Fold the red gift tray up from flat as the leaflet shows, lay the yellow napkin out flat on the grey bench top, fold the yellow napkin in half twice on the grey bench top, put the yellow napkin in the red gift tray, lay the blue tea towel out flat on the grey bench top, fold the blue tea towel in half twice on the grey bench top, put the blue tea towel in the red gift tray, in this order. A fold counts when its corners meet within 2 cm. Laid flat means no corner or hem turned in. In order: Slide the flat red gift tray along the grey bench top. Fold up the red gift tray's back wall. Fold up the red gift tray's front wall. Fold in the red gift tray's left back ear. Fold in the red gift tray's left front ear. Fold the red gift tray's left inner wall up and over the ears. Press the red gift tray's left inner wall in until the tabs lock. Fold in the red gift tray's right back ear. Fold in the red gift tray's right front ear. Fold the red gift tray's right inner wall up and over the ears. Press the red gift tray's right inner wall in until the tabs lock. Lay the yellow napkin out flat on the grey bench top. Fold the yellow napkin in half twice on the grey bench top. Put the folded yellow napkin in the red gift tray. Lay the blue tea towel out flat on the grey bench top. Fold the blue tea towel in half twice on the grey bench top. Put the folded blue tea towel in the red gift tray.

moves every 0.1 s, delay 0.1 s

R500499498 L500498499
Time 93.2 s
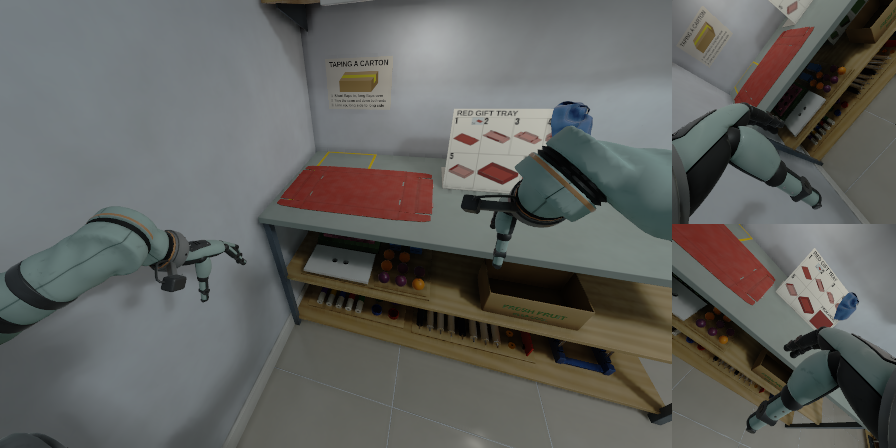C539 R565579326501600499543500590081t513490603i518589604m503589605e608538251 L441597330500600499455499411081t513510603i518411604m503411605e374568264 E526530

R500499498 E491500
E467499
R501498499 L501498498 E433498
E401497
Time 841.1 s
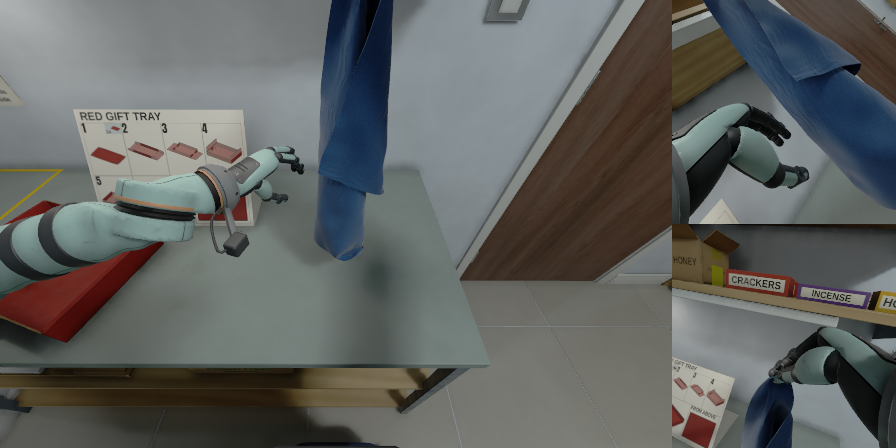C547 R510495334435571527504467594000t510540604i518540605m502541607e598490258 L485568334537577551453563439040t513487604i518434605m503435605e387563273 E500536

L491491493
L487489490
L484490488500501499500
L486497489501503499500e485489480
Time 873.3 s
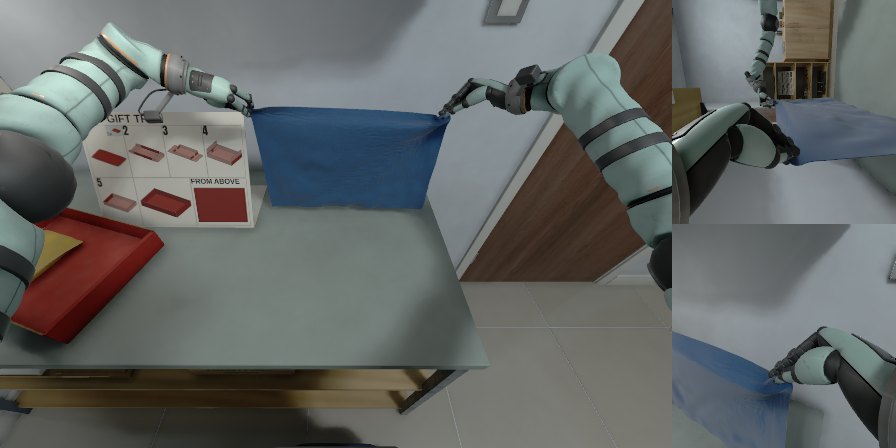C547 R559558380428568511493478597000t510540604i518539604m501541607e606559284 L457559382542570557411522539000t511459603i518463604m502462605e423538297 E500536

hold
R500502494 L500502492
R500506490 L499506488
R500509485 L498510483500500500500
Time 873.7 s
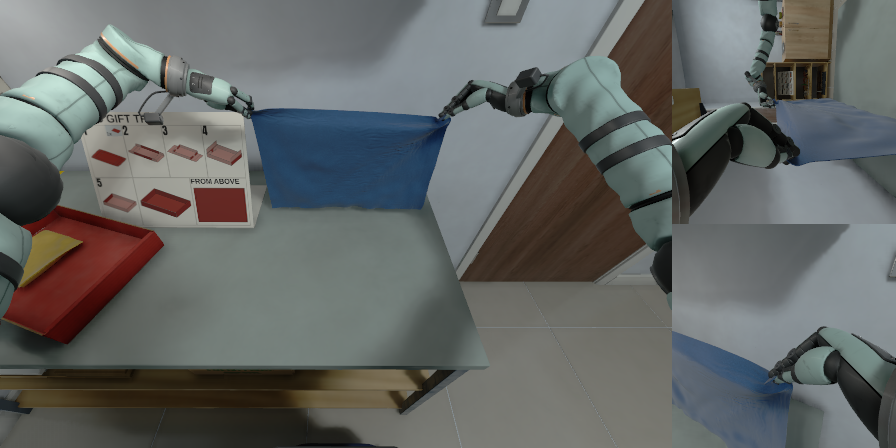C547 R559560378428568511494478597000t510540604i518539604m501541607e608560282 L457560380542570557411521539000t511459603i518463604m502462605e416538294 E500536

R499511482500499500500 L498513480
R500512481 L499515479
R501513481499499501500 L500515480500501500500
R501514481 L500515480500501501500
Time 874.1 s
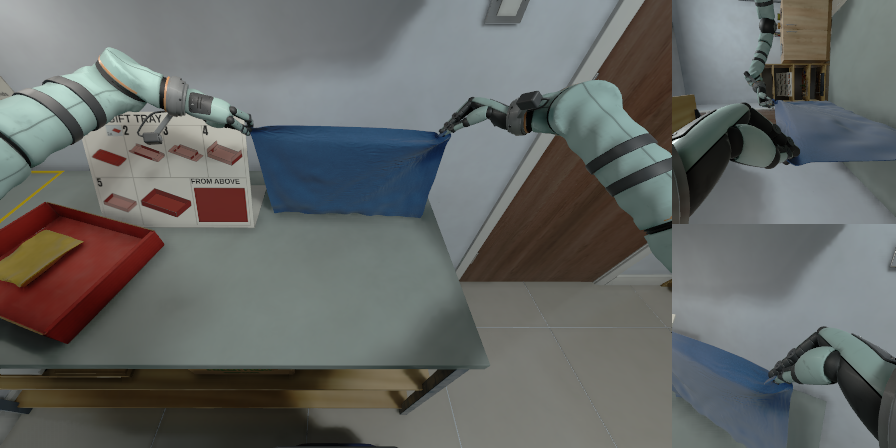C547 R559566370427568510493478597000t510540604i518539604m501542607e614564276 L457567372542570557411521539000t511459603i518463604m502462605e403541288 E500536

R500515482499499501500 L499515480
R501514482499498502500 L499514480500501501500
R501514482498498502500 L499513481501501501500
R500515482 L500513481
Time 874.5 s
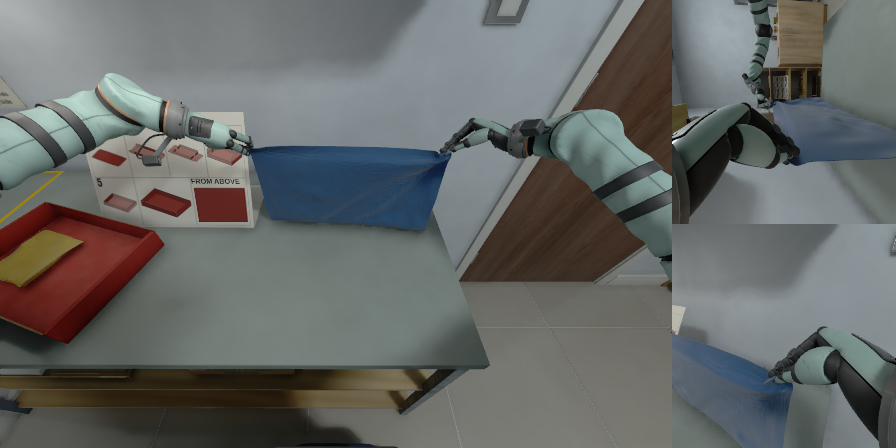C547 R559573363426567508492479597000t509540604i518539604m501542607e619569269 L457574364541571558411519540000t511459603i518463604m502462605e395543282 E500536

R500514482499499501500 L500514481501501501500
R500514482499499501500 L500514481
R500514482498499502500 L500514481500501501500
R500514482 L499514482500501501500
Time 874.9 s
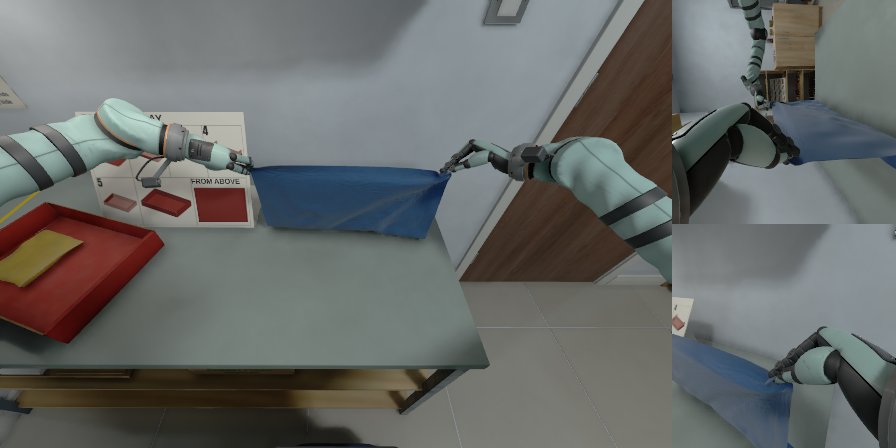C547 R559580355424565506491481598000t509540604i518539604m501542607e622572263 L457581357541570558411518541000t511459603i518463604m502462605e389544277 E500536

R500513482499498501500 L499514482501501501500
R500513482499498501500 L499514481501501501500
R500513482498499501500 L499515481
R500513482498499501500e506505489 L500514482501501501500
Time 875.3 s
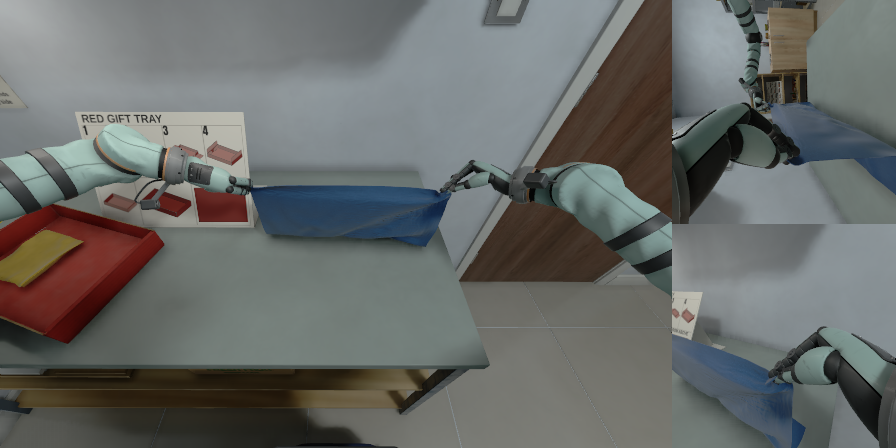C547 R559587348423564504490482598000t509540604i518539604m501542607e625575257 L457588349540570558411516542000t511459603i518463604m502462605e385546273 E500536

R500514483499499502500 L500514483e495501494
R500514483499499502500 L499514483500501501500
R500514483499498501500 L498513482501501501500
R499515482499498501500 L499515482501501501500
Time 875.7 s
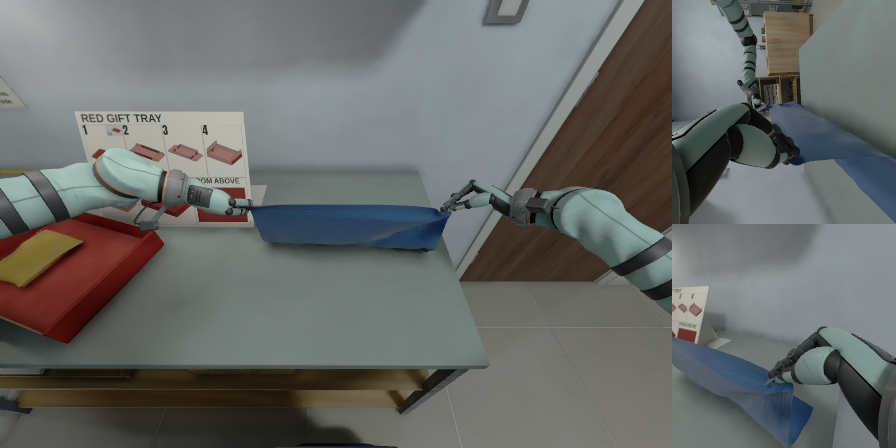C547 R559593340422562502489484598000t509540604i518539604m501542607e627578250 L456595342540570559411514544000t511459603i518463604m502462605e382547268 E500536

R499513482498499501500 L499514483
R500513482498499501500 L500514482500501501500
R501514482499499501500 L500513482501501501500
R501514481499499501500 L500513482501501501500
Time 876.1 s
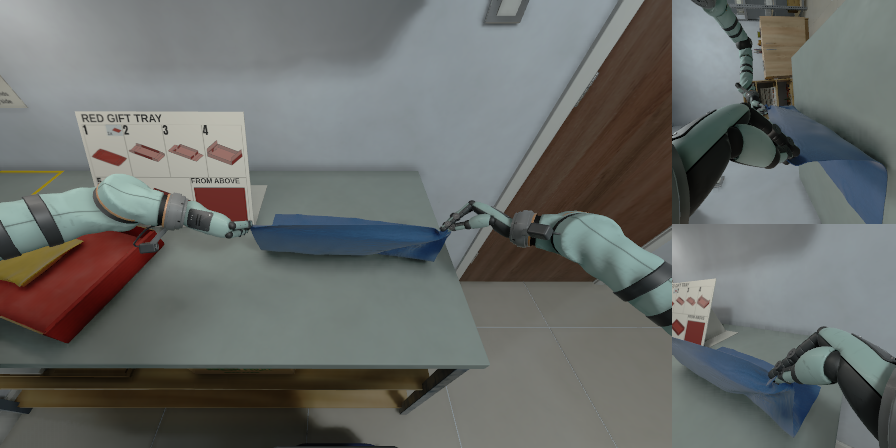C547 R559600333421561499488485598000t509540604i518539604m501542607e629580244 L456601334540570560411512545000t511459603i518463604m502462605e379548265 E500536

R501513481499499501500 L500513481501501501500
R500513482498498502500 L499513481
R499513482 L499514482501501501500
R499514482499499501500 L500514482501501502500
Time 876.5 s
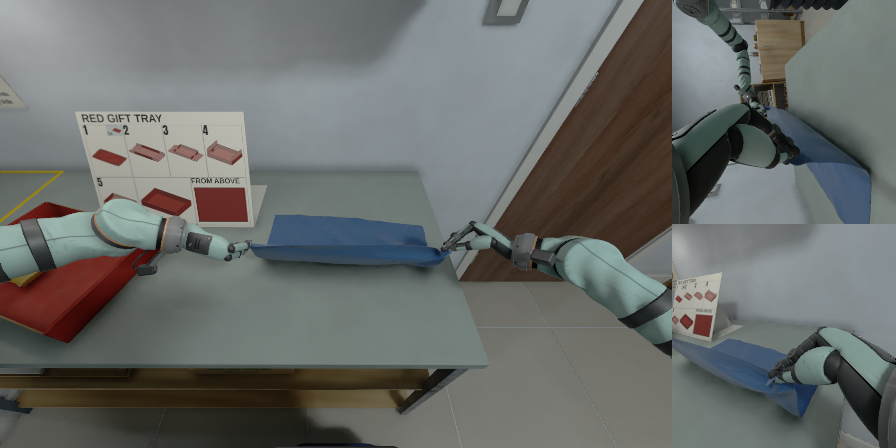C547 R559607325420559497487487598000t509541604i518539604m501542607e629584237 L456608327539569560412510546000t511459603i518463604m502462605e377550261 E500536

R500514482499499501500 L500513481
R500514482498499502500 L499512481500501501500
R500514482 L499512481501501501500
R500514482499498501500 L500513481
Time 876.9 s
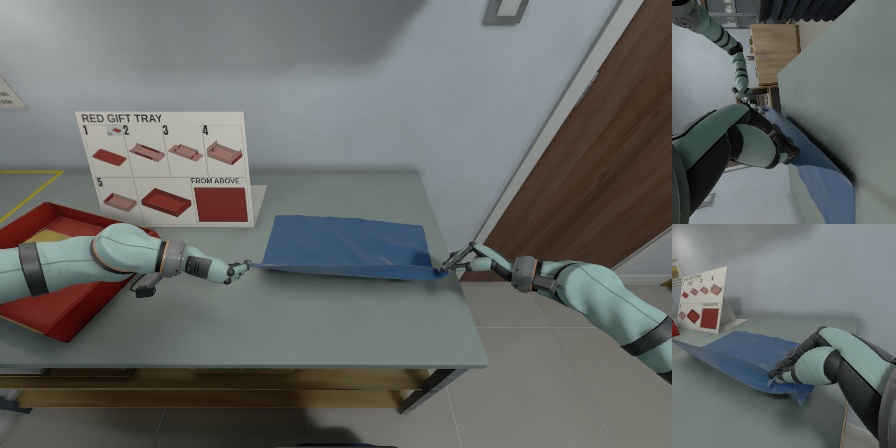C547 R559614317418558495486488598000t509541604i518539604m501542607e629587230 L456614319539570561412508547000t511459603i518463604m502462605e375551257 E500536

R500513482499498501500 L500513481501501501500
R500513482499499501500 L500514482
R499514482498499501500 L500514482501501501500
R499514482498499501500 L499513482
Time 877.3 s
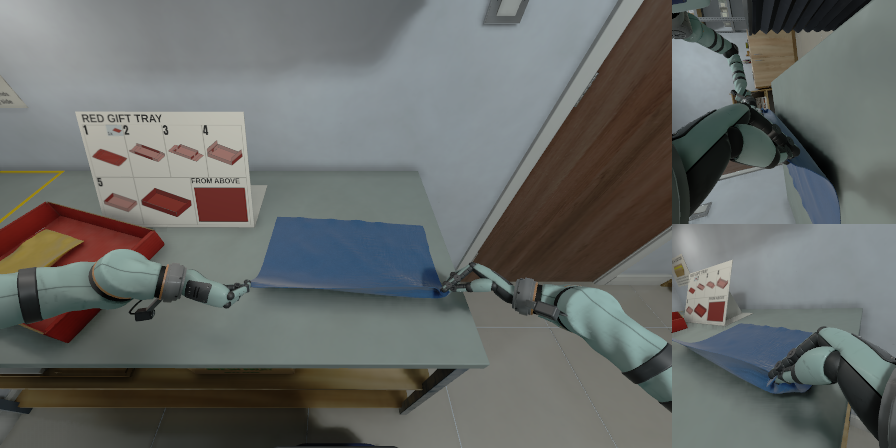C547 R558620310418556492484490598000t509541604i518539604m501542607e628591223 L456621311538569561412506548000t511459603i518463604m502462605e374554254 E500536

R500514482499499502500 L499512482501501501500
R500513482499499502500 L499512481
R500512482499499501500 L500511481500501501500
R500510485499499501500 L500510485
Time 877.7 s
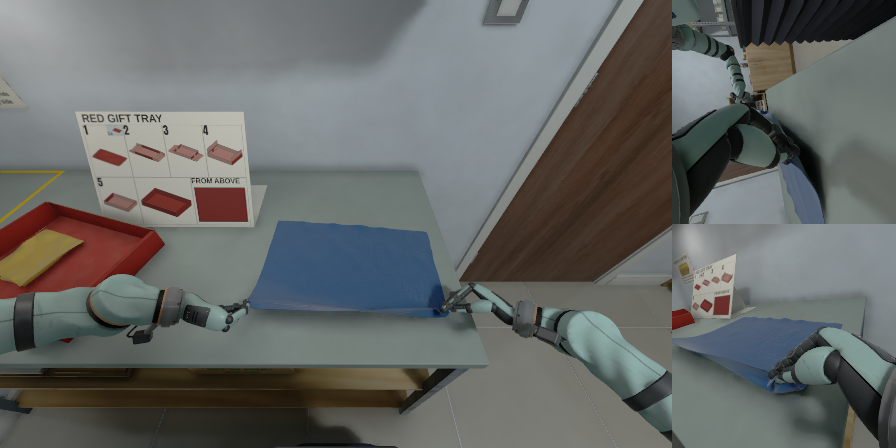C547 R558626302416554491483491598000t509541604i518539604m501542607e626594216 L455627303538569561413505549000t511459603i518463604m502462605e372556251 E500536

R500507489499499501500 L500507489500500501500
R500503494499499500500 L500503494
hold
hold
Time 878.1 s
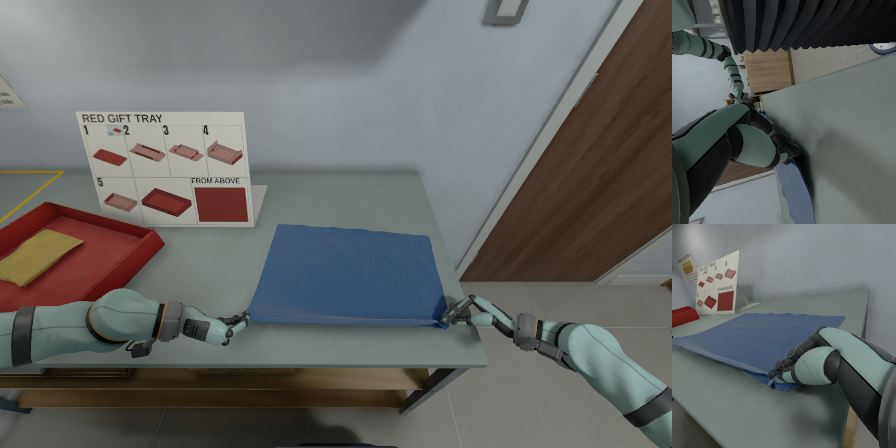C547 R558629299416553489482492598000t509541604i518539604m501542607e625595214 L455629300538569561413504549000t511459603i518463604m502462605e372557250 E500536

hold
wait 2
R500498497 L500499499
R500498495
R499499492 L500500498
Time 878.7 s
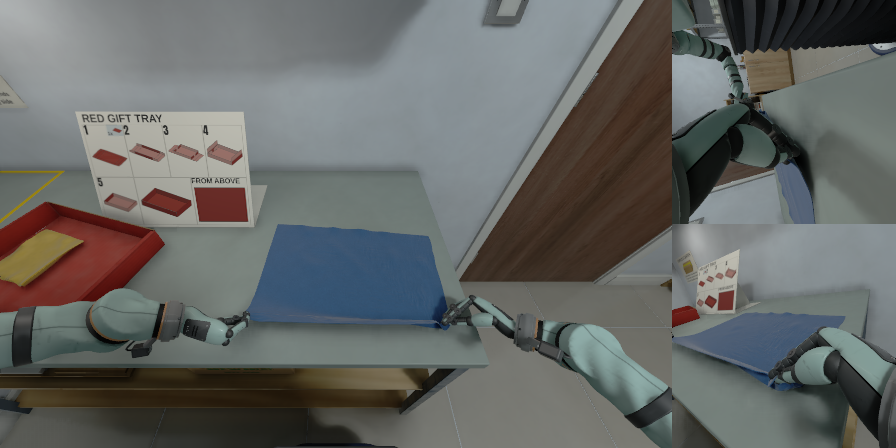C547 R558629298416554489482492598000t509541604i518539604m501542607e625595214 L456629300538569561413504549000t511459603i518463604m502462605e372557250 E500536

R499499490 L500500497
R499498489
R499498489 L500499498
R500499489 L500499498
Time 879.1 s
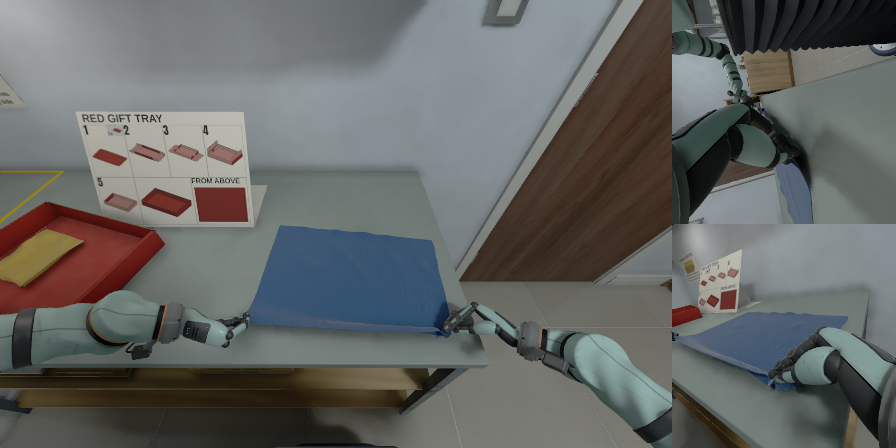C547 R558628294416554489482492598000t509541604i518539604m501542607e625594210 L456630300538569561413504549000t511459603i518463604m502462605e372557250 E500536

R500499489 L500499498
R499499490 L500500498
R499499490 L500500498
R500499491e502497495 L500499498
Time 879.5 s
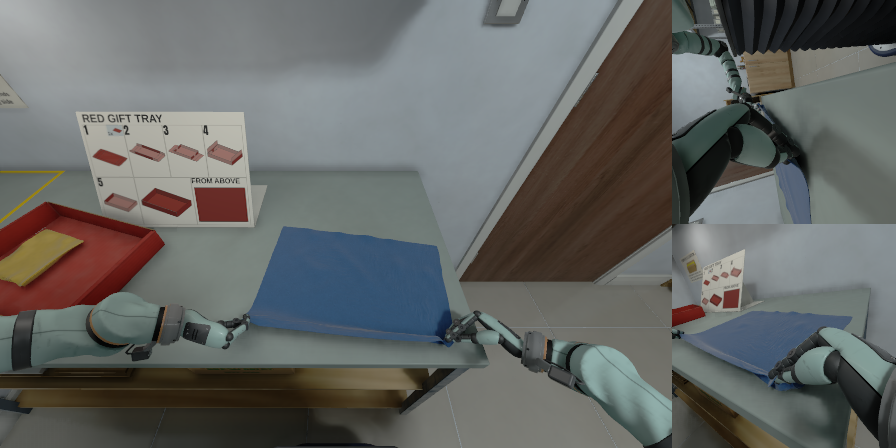C547 R557629290416554489482492598000t509541604i518539604m501542607e625593206 L456630299538569561413504549000t511459603i518463604m502462605e372557250 E500536

R500499493
R500499496 L500499498
hold
hold
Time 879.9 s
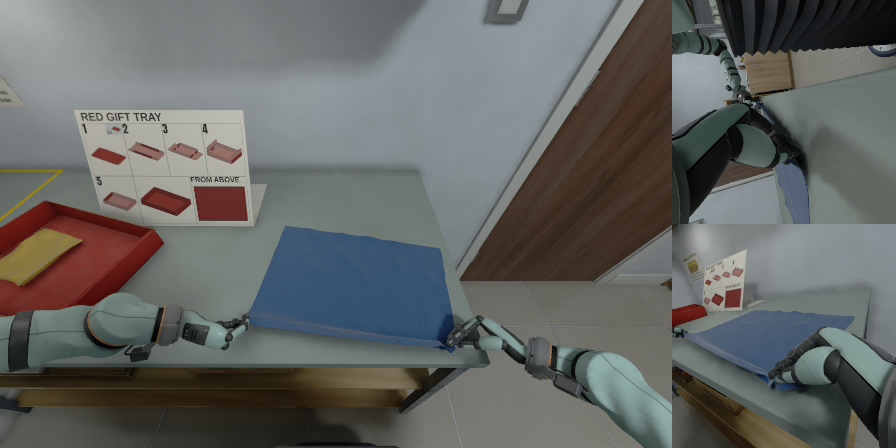C547 R557628288416554489482492598000t509541604i518539604m501542607e626592204 L456630299538569561413504549000t511459603i518463604m502462605e372557249 E500536

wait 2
Rm501505500
hold
Rm501505500
Rm502505500
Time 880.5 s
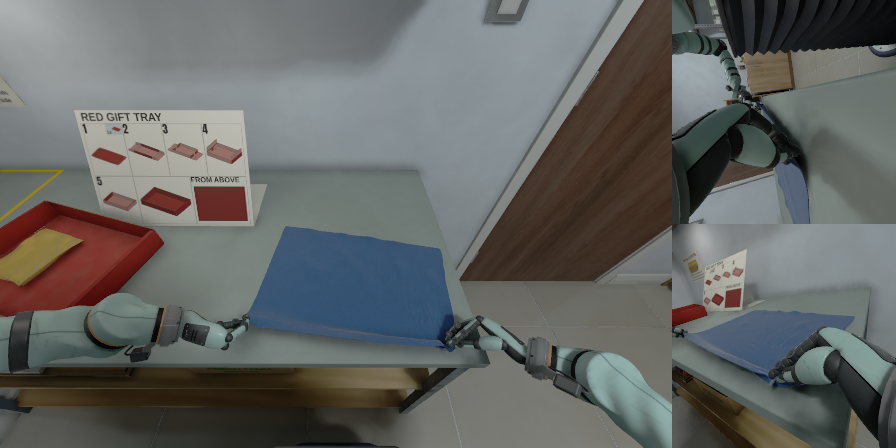C547 R557628288416553489482492598000t508542603i518539604m502549609e626592204 L456630299538569561413504549000t511459603i518463604m502462605e372557249 E500536

Rm502505500
Rm502505499
Rm501505499
Rm500505499
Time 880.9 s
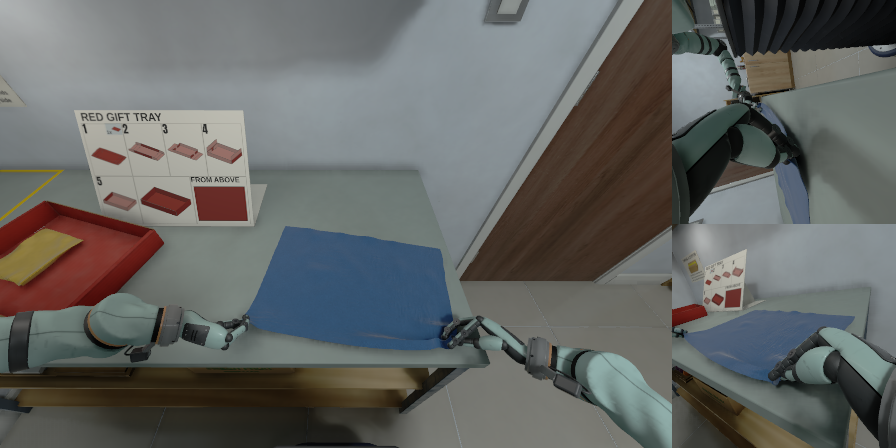C547 R557628288416553489482492598000t507547602i517537604m504557609e626592204 L456630299538569561413504549000t511459603i518463604m502462605e372557249 E500536

Rm500505499
Rm500505499
Rm500505499
Rm500505498
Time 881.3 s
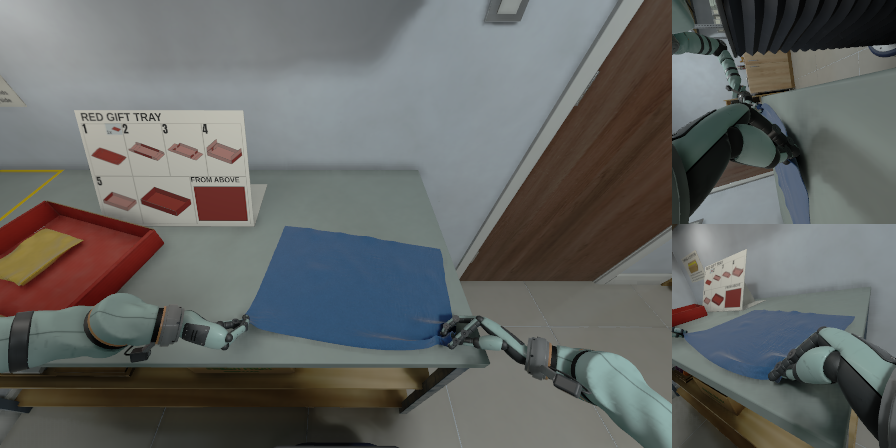C547 R557628288416553489482492598000t507549601i517536603m504564608e626592204 L456630299538569561413504549000t511459603i518463604m502462605e372557249 E500536

Rm500505498
hold
hold
hold
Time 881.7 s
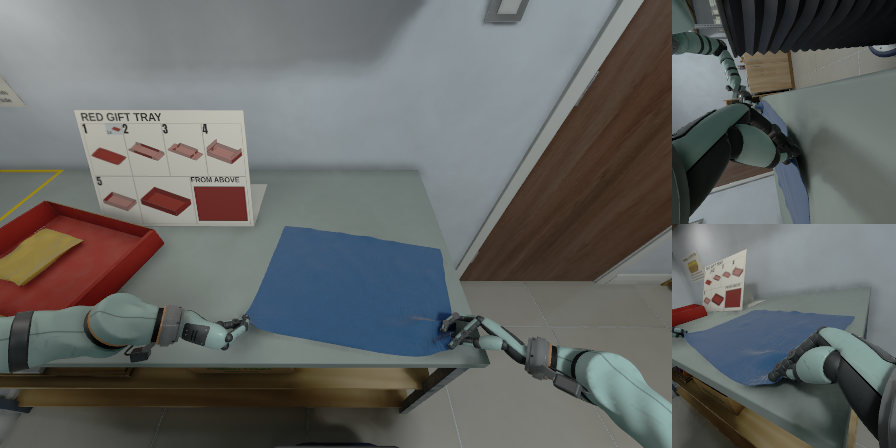C547 R557628288416553489482492598000t508550600i517536603m504569606e626592204 L456630299538569561413504549000t511459603i518463604m502462605e372557249 E500536

hold
R503498500 Lt504485493i498510495m502506496
R508498500 L500500500t503495497i499502498m501500498
R512497499 Lt502510501i500489502m501489500
R514494499 L499499498t502518502i501481502m500486500
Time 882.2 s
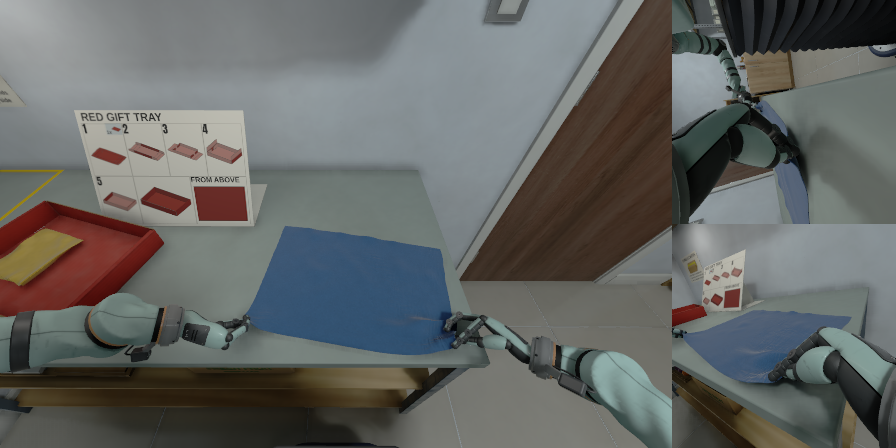C547 R560628288416553489482492598000t508550600i517536603m504569606e626592204 L456630299538569561413504549000t511459602i518461604m503460605e372557249 E500536

R516490499 L494498493t502522503i501485502m501482501
R517487498 L489497488t502520502i500488501m502486500
R514484498 L486494486t500507501m501494500
R511483499 L486490486t500501500m500499500
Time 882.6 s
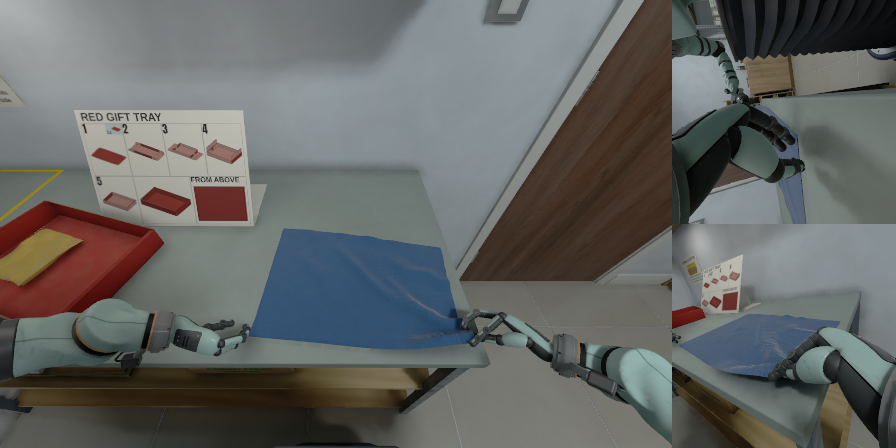C547 R567623288416554489482492598000t508550600i517536603m504570606e628587201 L451629295537569561413504549025t513481605i518444606m504441605e370554244 E500536

R508483499 L487484489t500498500m499502500
R506485498 L489480493
R503491498 L494485496t500499500m500501500
hold
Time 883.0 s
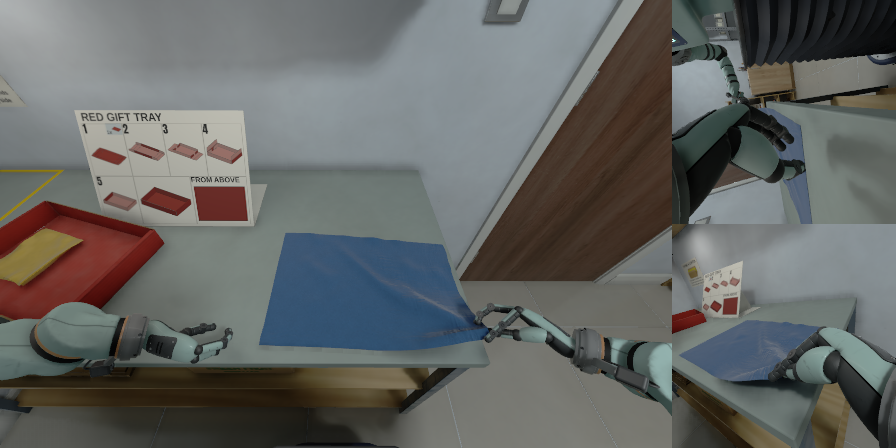C547 R570617287416554489482492598000t508550600i517536603m504570606e629584200 L447623292537569561413504549023t513479605i518443606m503443605e369548239 E500536

hold
hold
hold
hold
R500501498
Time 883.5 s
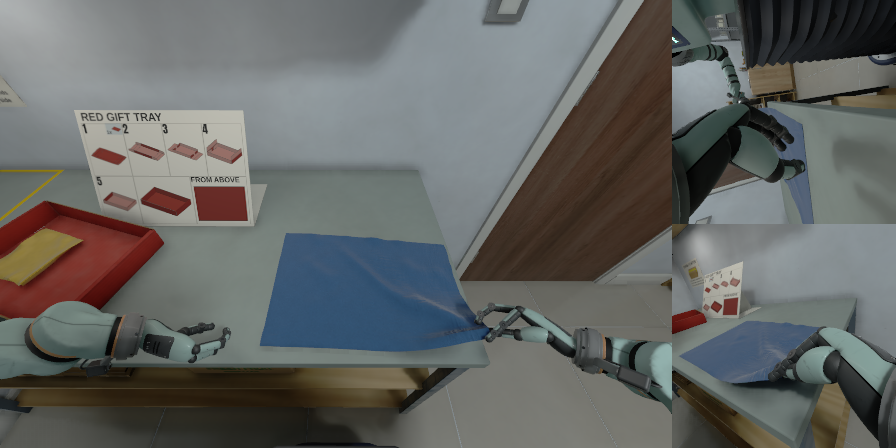C547 R570617287416553489482492598000t508550600i517536603m504570606e629584200 L447623292538569561413504549023t513478605i518443606m503443605e369547239 E500536

R500505498
R499510497
R499513496
R499514495
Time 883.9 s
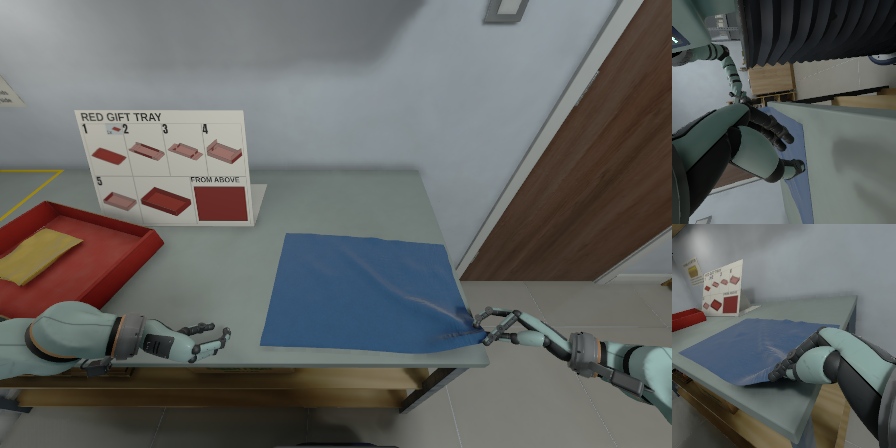C547 R570622286416553489482492598000t508550600i517536603m504570606e627587199 L447623292538569561413504549023t513478605i518443606m503443605e369547239 E500536

R499514494
R499511495
R499507497
R499503498
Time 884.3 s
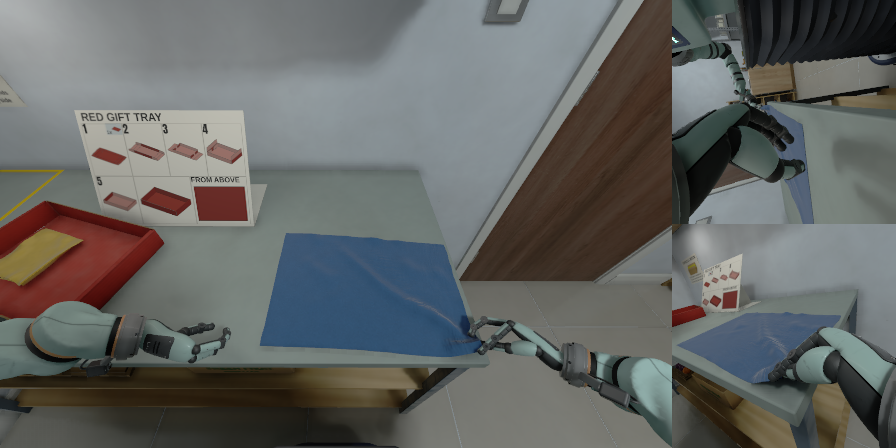C547 R569627285416553489482492598000t508550600i517536603m504570606e625590198 L447623292538569561413504549023t513478605i518443606m503443605e369547239 E500536

R500500499
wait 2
Rt507499500i500500499m499488500
Rt506473503i501520502m500484499
Rt506460501i502530500m500491499
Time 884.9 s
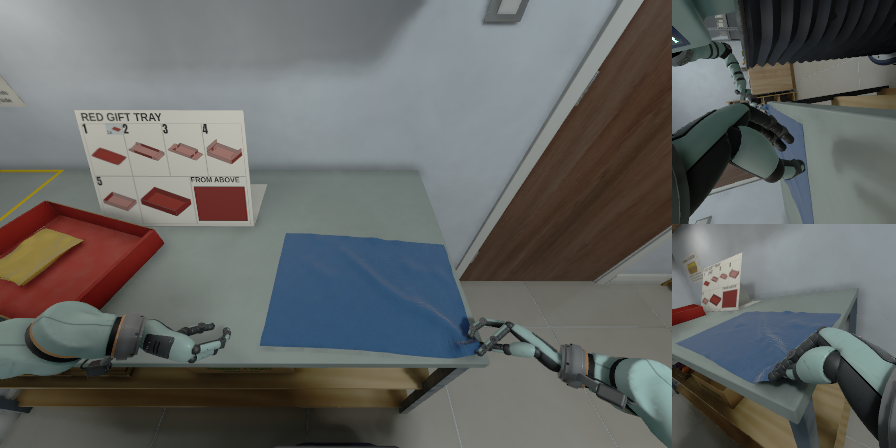C547 R569628285416553489482492598000t508549601i517536603m503565606e625590198 L447623292538569561413504549023t513478605i518443606m503443605e369547239 E500536

Rt509464500i500532499m500496499
Rt510466502i499537501
Rt513466506i499536504
Rt506489503i499510502m500501500
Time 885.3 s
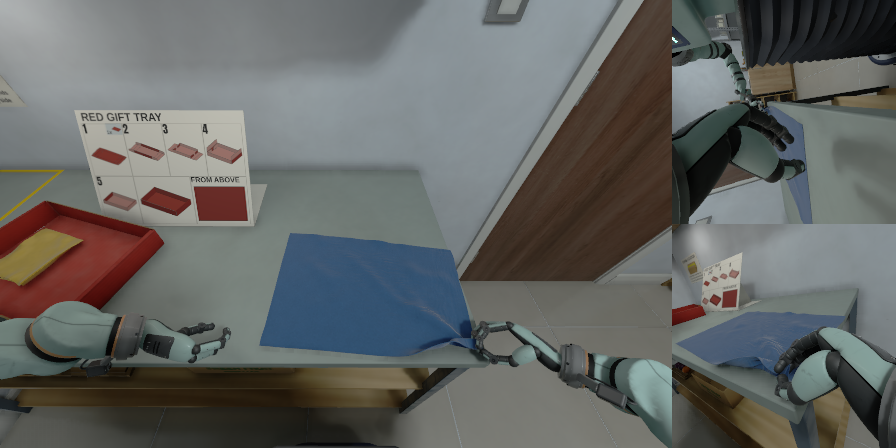C547 R569628285416553489482492598020t512526600i518558601m503558605e625590198 L447623292538569561413504549023t513478605i518443606m503443605e369547239 E500536

Rt497503504i501492504
Rt494507503i501488504
Rt494505502i501490502
Rt497503501
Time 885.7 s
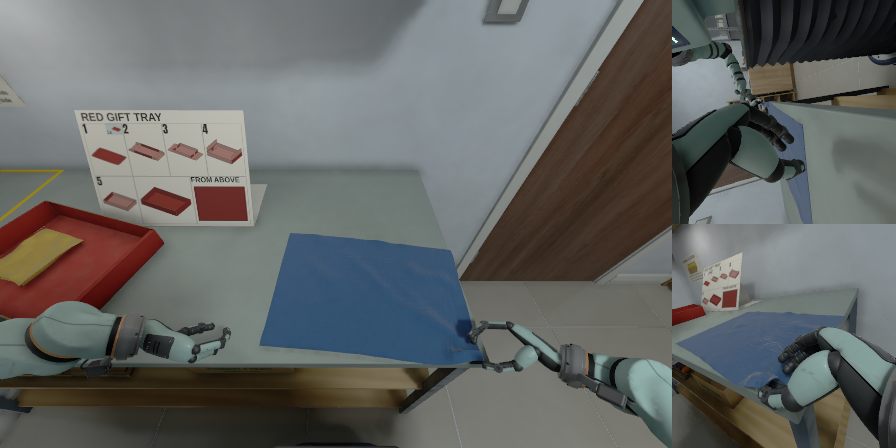C547 R569628285416553489482492598030t515518604i517562605m503559605e625590198 L447623292538569561413504549023t513478605i518443606m503443605e369547239 E500536

hold
hold
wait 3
R501499499
R506498499
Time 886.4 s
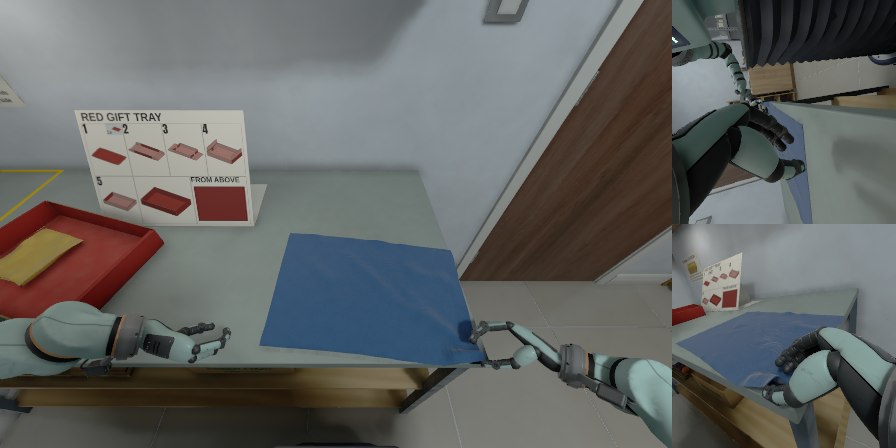C547 R569628285416553489482492598027t513520605i518559605m503559605e625590198 L447623292538569561413504549023t513478605i518443606m503443605e369547239 E500536

R511498499
R515497499
R517495498
R515490498
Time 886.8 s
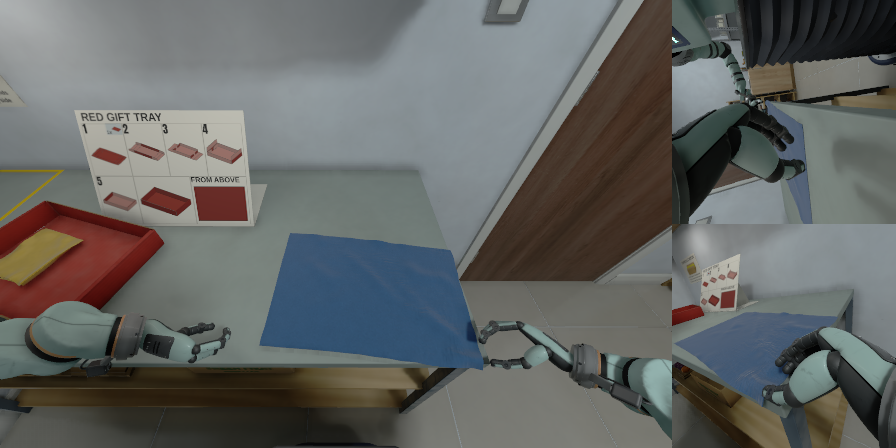C547 R576627284416553489482492598027t513520605i518559605m503559605e626588197 L447623292538569561413504549023t513478605i518443606m503443605e369547239 E500536

R513484499
R509478499
R506477499
R503485499
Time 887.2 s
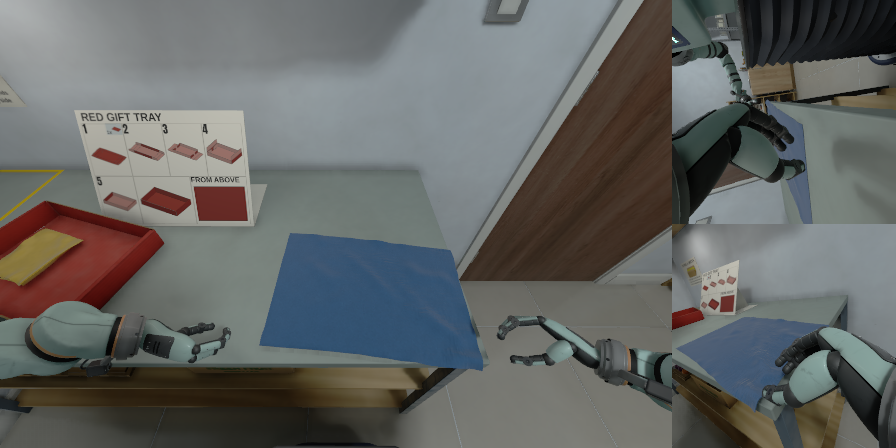C547 R580619284416554489482492598027t513520605i518559605m503559605e628583196 L447623292538569561413504549023t513478605i518443606m503443605e369547239 E500536

hold
hold
hold
R499498502501501499500t500494500i500506500m500506500 L501497501499497500500t500505500i500496500m500495500
R498497505501501496500t500488500i500511500m500511500 L503495503497494501500t500510500i500490500m500490500
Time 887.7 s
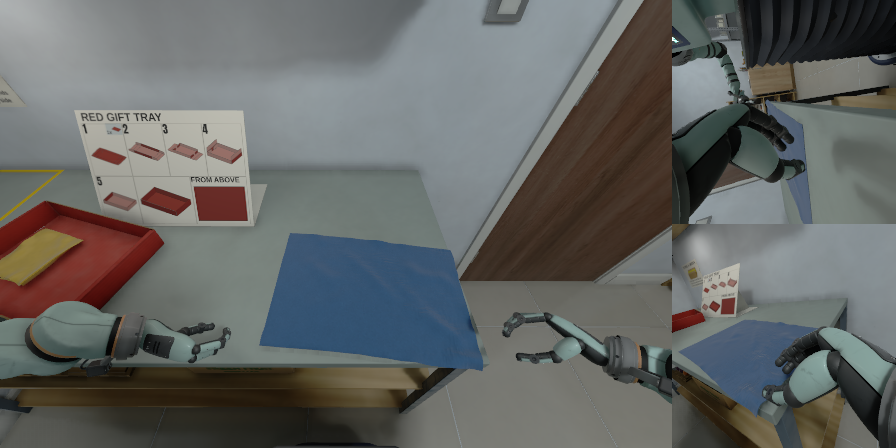C547 R580617284416554489482492598027t513520605i518559605m503559605e628582196 L447623292537570561412504548023t513478605i518443606m503443605e369547239 E500536

R498496509500502494500t500484500i500516500m500516500e508489510 L505494505494490501500t500515500i500485500m500485500
R497495512501502493500t500487500i500513500m500513500 L506493507493487502500t500518500i500482500m500483500
R496495513501503492500 L507492508493487502500t500518500i500483500m500483500
R496494513501503492500m500503500 L508492507492487501500i500488499
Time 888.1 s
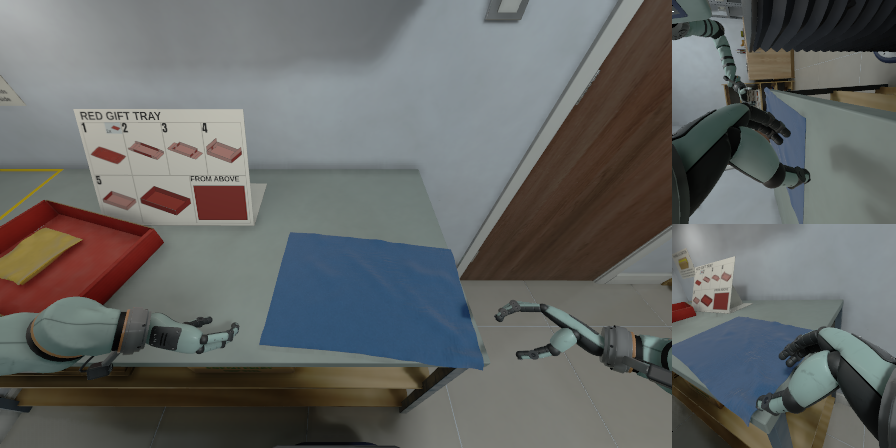C547 R580616288421560491484493598055t513506605i518574605m503574605e631578199 L449620294527575560407505535051t513492605i518429606m503429606e370544241 E500536

R496495511501502493500 L507492506492487501500
R496495510501502493500 L506492506493488501500
R497495511501503493500 L506491506493488501500
R496496512501503493500 L506491507493487502500e519471527
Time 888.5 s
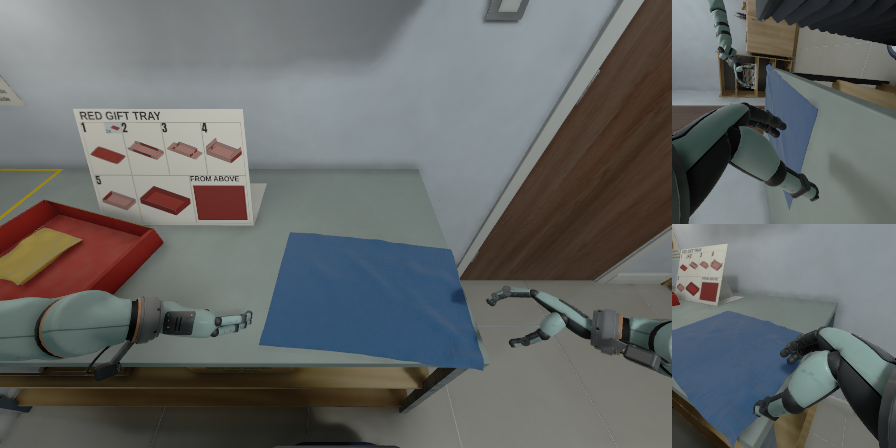C547 R578615295429570495487493599062t513502605i518577605m503576605e635569207 L452617297514582555401507514075t513505605i518417605m503418606e376531254 E500536

R495495512501503492500 L505491508492486502500
R495494513501503492500 L505492509492486502500
R495495513501503492500 L506492509492486502500e519480521
R496496513501503492500 L506492508492486502500
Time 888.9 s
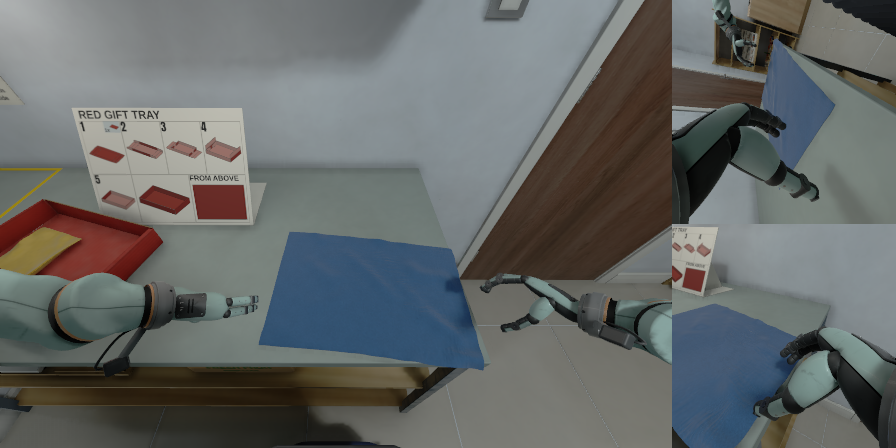C547 R576613301437578499491494599062t513502605i518577605m503576605e638556218 L454614301500589546400505492075t513505605i518417605m503418606e384521263 E500536

R496495512501503492500 L506492507493486502500e518485517
R496495511501502492500e499489519 L507494508493486502500e517488516
R496496512501502491500 L508496508493486500500
R496497514501503491500 L508498508495485497500e506506510
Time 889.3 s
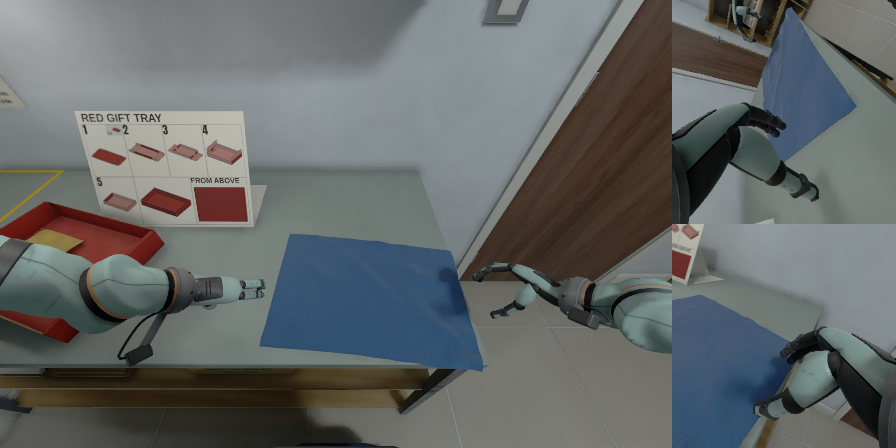C547 R575614307447585502493494600062t513502605i518577605m503576605e638552226 L457612305489593534404500471075t513505605i518417605m503418606e392516270 E500536

R496497514501504492500 L508499509497485496500e499514508
R496499513500503492500 L508502509498485496500
R495499514500502492500 L508502509498485495500e502516511
R495501514500503492500 L508503509498485495500
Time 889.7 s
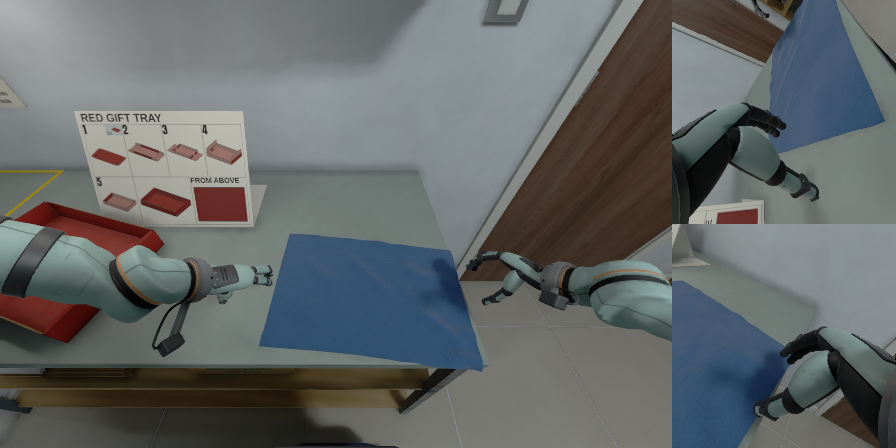C547 R574614313457590504497494600062t513502605i518577605m503576605e637559230 L461613309487595527412502452075t513505605i518417605m503418606e392521273 E500536

R495501514500503492500 L508503510498485496500
R495502514499502491500 L508503510498485496500
R496502514499502491500 L508502509498485495500
R496502514500503492500 L508502509498485495500
